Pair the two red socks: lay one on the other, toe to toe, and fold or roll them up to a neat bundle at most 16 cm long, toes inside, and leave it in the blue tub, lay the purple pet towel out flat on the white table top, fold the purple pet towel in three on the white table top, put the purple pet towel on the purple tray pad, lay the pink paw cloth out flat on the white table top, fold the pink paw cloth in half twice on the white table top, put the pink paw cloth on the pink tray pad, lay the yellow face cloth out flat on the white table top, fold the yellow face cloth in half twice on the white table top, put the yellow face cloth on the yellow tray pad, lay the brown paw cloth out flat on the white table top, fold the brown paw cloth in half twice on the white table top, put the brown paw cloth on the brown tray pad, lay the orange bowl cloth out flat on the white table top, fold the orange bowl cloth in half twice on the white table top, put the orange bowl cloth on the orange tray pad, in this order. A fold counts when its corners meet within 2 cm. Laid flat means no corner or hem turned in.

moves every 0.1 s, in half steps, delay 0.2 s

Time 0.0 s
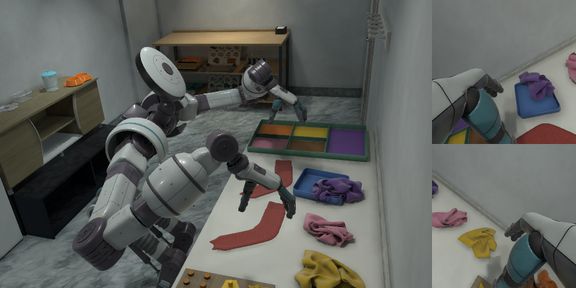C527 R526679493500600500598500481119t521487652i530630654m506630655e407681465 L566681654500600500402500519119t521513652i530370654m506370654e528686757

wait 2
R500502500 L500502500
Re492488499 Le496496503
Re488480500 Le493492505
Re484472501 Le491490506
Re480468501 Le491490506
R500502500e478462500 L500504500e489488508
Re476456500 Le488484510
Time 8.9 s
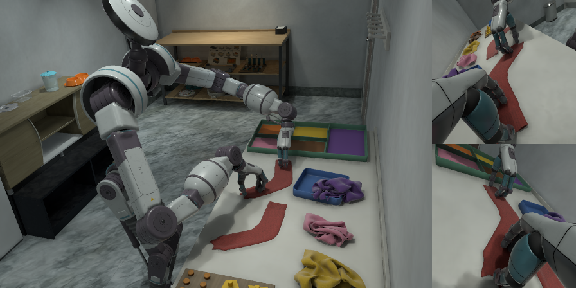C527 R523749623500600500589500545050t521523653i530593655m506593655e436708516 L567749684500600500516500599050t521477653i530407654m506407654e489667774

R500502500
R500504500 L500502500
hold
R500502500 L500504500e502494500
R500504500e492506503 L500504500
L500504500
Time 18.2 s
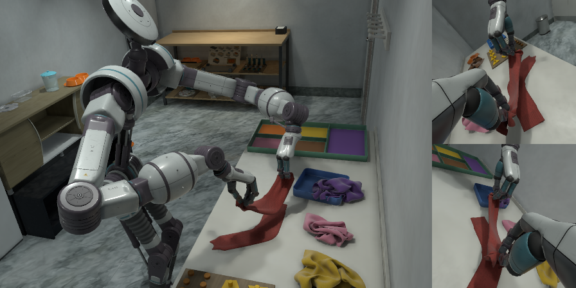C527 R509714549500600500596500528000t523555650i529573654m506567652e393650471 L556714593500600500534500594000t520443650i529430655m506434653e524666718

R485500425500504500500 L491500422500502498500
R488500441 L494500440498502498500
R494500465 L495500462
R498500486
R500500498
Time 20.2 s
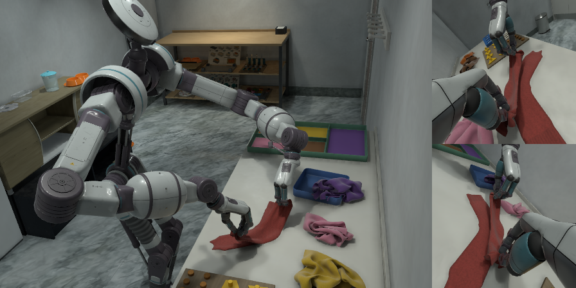C527 R503735535500600500597500526000t523555650i529573654m506567652e385643470 L551735578500600500536500593000t520443650i529430655m506434653e521676704

L497512505
hold
R500502500
Rt502520491
hold
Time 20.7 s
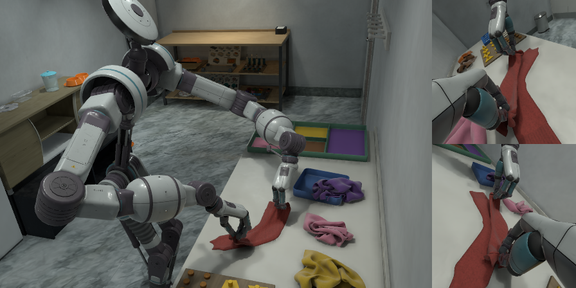C527 R502738536500600500597500526000t523555650i529573654m506567652e385645470 L550738579500600499536500593000t520443650i529430655m506434653e521677706

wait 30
R497504505 L497506505
R493510507 L493510507
R490516512 L488516512
R488520514 L486520515
R487524517 L485524517
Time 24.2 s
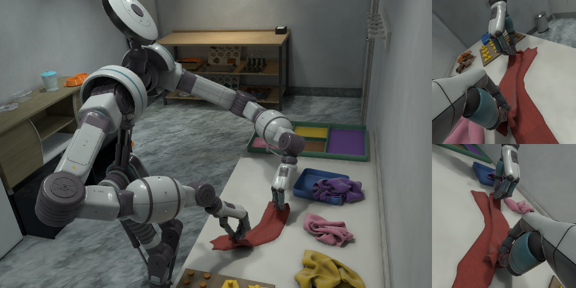C527 R501739537500600500597500526000t523555650i529573654m506567652e385645470 L549739580500600499536500593000t520443650i529430655m506434653e520678706

R485526517 L485526517
R485526517 L487526517
R486526515 L488526514
R492520512 L490520512
R493516507 L491516508
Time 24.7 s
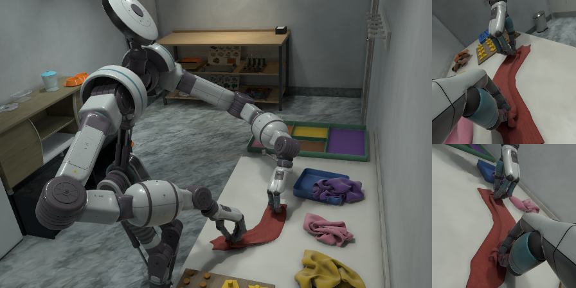C527 R497746541500600500597500526000t523555650i529573654m506567652e384650472 L545746584500600499535500593000t520443650i529430655m506434653e517681712

hold
hold
L500500500502502500500
R500502500 L500502500
L500500500500500500500
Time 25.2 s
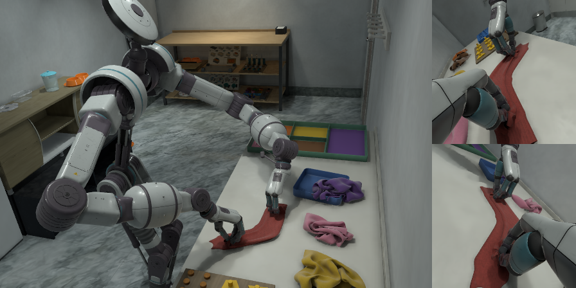C527 R496748542500600500597500526000t523555650i529573654m506567651e384652472 L544748585500600499536500593000t520443650i529430655m506434653e516682713

hold
hold
R498500500t501514494i500484494m500498499 L502500502t504485493i500517493m500504498
R496502499t499500500i500493499m500502502 L503500504t503498499i500509497m500501500
R494502499t499487503i501501501m500508503 L503500508t502512503i500498500m500494502
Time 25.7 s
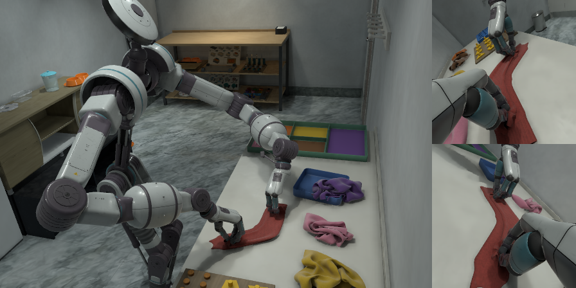C527 R496748542500600500597500526000t523555650i529573654m506567651e384652472 L544748586500600500536500593000t520443650i529430655m506434653e516682712

R492500499m500506503 L503500508i500500499m500496502
R491500497t499484503i501506500m500509502 L503500508t502515503i500496500m500492502
R491500497t500495501i500503500m500504501 L503500508t500506501i500499500m500497501
R491502497t500496500i500505500m500507501 L501502508t500505500i500496500m500496500
R493500497t500501500m500504500 L501502506t500500499i500499500m500499500
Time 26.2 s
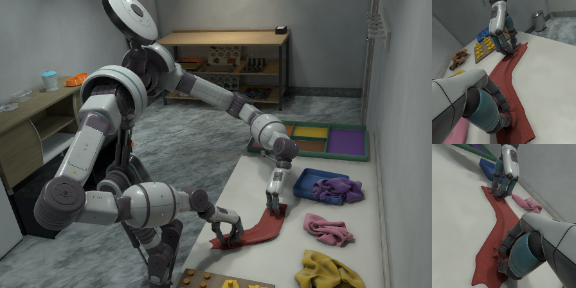C527 R494748542500600500597500526017t521539654i530576655m506576655e383650472 L545748587500600500536500593011t521458654i530427655m506427655e516682714

R494500499t500496500i500506500m500507500 L503500508t500503500i500496500m500496500
R494500499t500498500i500503500m500504500 L503500508t500501500i500499500m500498500
R494500499t500495500i500505500m499506500 L503500508t500504500i500496500m500494499
R493500497t500498500m499503500 L503500506t500501500i500499500m500497499
R493502497t500495500i499506500m500505500 L503500506t500505500i500496500m501494500
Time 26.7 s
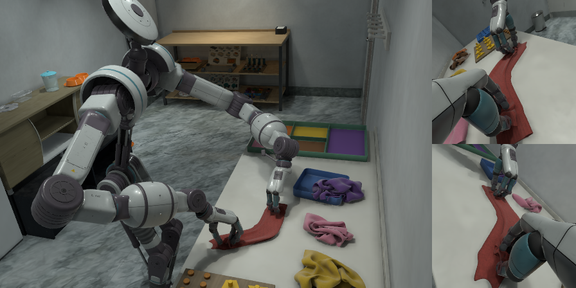C527 R492748541500600500597500526026t521537653i530582655m506584655e382647471 L545748589500600500536500593016t521460653i530424654m506423654e516682715

R494502499t500493500i499508499m500504500 L503502506t500507500i500494500m500494500
R494502499t500490500i499511499m501507500 Lt500510500i500490500m500492500
Rt500489500i500513499m500509500 L500500502t500511500i500489500m500491500
Ri500506500m500509499 Lt500511500i500489500m500490500
Ri501499501
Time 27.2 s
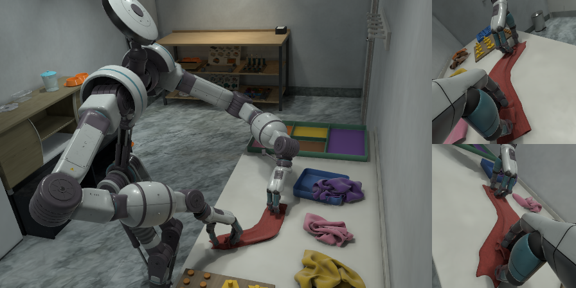C527 R490748541500600500597500526048t521526653i529595654m506592655e382646471 L546748590500600500536500593038t521471653i530413655m506412654e516682716

Rm500502500
Rm500498501
Rm500497501
Rm500497500
hold
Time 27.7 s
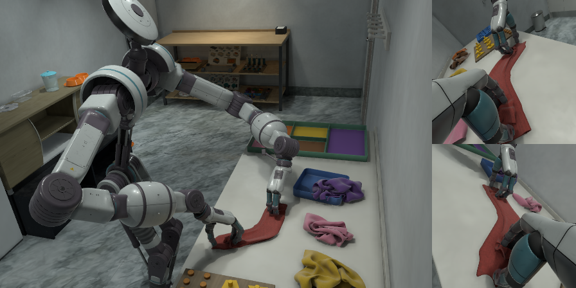C527 R490748541500600500597500526054t521521653i530595655m506596655e382646471 L546748590500600500536500593052t521478653i530406655m506405654e516682716

hold
R500490500 L500490500
R500478500 L500478500e509486505
R500466500 L502464500
R498460500 L500460500
R500454500 L498454500
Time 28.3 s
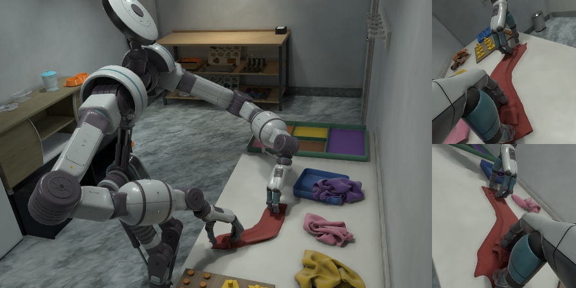C527 R491744541500600500597500526053t521521653i530595655m506595654e382643470 L546744590501600500536500593052t521478653i530406655m506405654e517680717

R500454500 L500454500
R500462502 L500462500
R500474500 L500474500
R500486500 L500486500
hold
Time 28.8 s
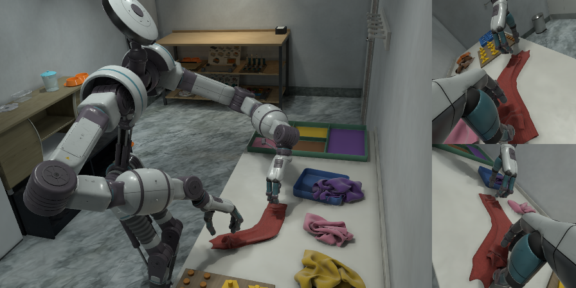C527 R490734541500600500597500526053t521521653i530595655m506595654e382635469 L546734591501600500536500593052t521478653i530406655m506405654e519676718

hold
hold
R504504499500504500500t500501500i500499500 L501504496500496500500t500499500m500499500
R508508497500508500500t501507499i500495499m500498499 L503508491500492500500t501494500i500503500m500501501
R510512496500512500500t500503500i500497500m500497500 L504514485500490500500t500498500i500501500
R511514496500514498500t500503500i500498500m500499500 L505516483498486500500t500496500i500504500m500504500
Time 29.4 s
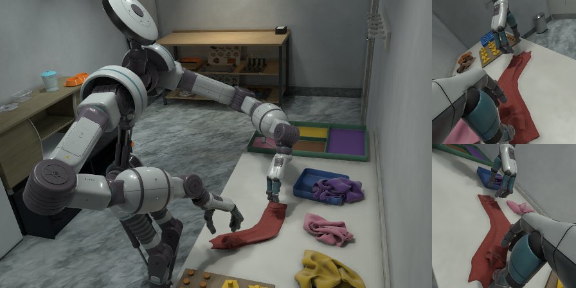C527 R491734541500600500597500523051t521523653i530593655m506594654e382635469 L546734590500600500533500594051t521477653i530407655m506405654e519676718

R512518498500516498500t500511498i500493499m500496499 L505518483498484500500t500497500i500505500m500505500e497506496
R511518496500518498500t500502500i500498500m500498500 L504520485498482500500m500505500
R512520498500520498500t500503500i500496500m500496500 L504520485498482500500t500497500i500505500m500505500
R510522498500518498500t500500501i500498501m500497501 L502524489498482500500t500497500i500505500m500505500
R506524499500514498500i500496501m500496501 L503524491498486498500t500497500m500505500
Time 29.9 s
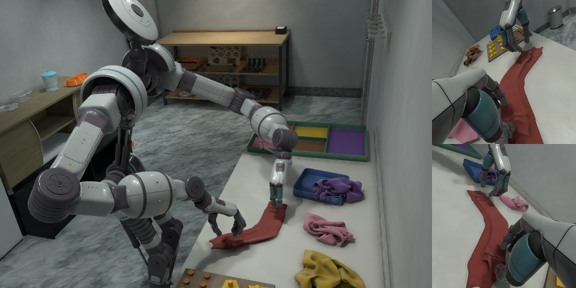C527 R494738540501600500599499510038t522531652i530588654m506590654e382642470 L547738586500600499521501598040t522472653i530412654m506411655e518678716

R504524497500510500500t500503500i500497500m500496500 L501524496500490498500t500497500
R502526502500506500500i500497500m500499500 L502526498t500494499i500504499m500502499
R502526502t500509498i500493498m500497499 L502526498500498500500t499500500i500501500m500501500
R502526500498502500500t500499500i500499500m500499500 L500526498t500499500m500501500
R502524500t500501500i500499500 L500522498t500493498i500504499m500503499
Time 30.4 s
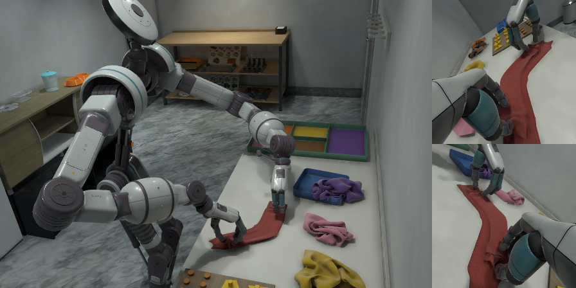C527 R495745540502600501600499500030t522534653i530582655m506586654e382652472 L548745584500600499511501599028t522466653i530419654m506417654e516682716

R500520500500502500500t500496501i500503500m500499500 L500518500t500500501i500499500m499500500
R500516500i500502500m500499500 L502514500500498500500m500499500
R500510500500502498500 L500508500t500504501
Lt500503500
Ri500502501
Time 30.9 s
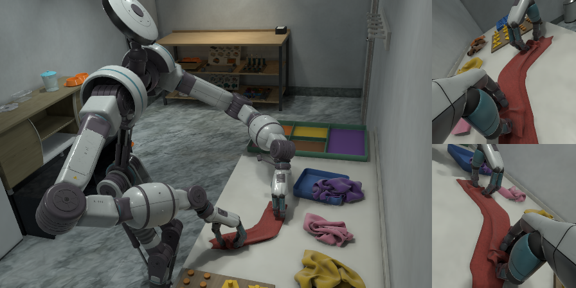C527 R496749540502600500600498498029t521533653i530582654m506584654e382656474 L548749583500600498510502599028t522465653i530418654m506417654e515684715

R500504500500500502500 Lt500503500
Rt500499501i500503501m500499501 Lt500504501i500499501
hold
Rt500499501
Rt500496500i500506501m500503500 Lt500506501i500496500m500498500
R496506499t500494500i500507501m500504500 L501504504t500506501
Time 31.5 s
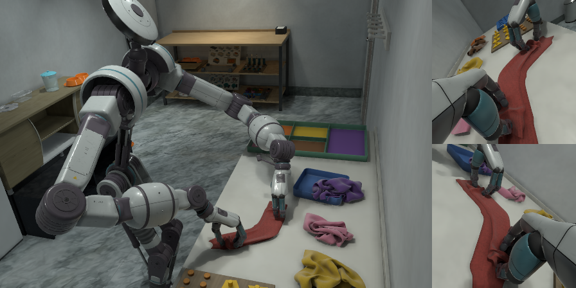C527 R496749540502600500600498498029t521534653i530582654m506583655e382656474 L548749583500600498510502599029t521467653i530418655m506417654e515684715

R494504499t500496500i500505501m500502500 L501504506t500507501i500495500m500498500
R492504499t500493500i500508500m500505500 L501504506t500508501i500495500m500497501
R494504499t500496500i500506500m500503500 L501504506t500508500m500498500
R494504499t500492500i500509500m500506500 L501504506t500510500i500494500m500496500
R494504499t500496500i500506500m500503500 L501506506t500507500i500497500m500498500
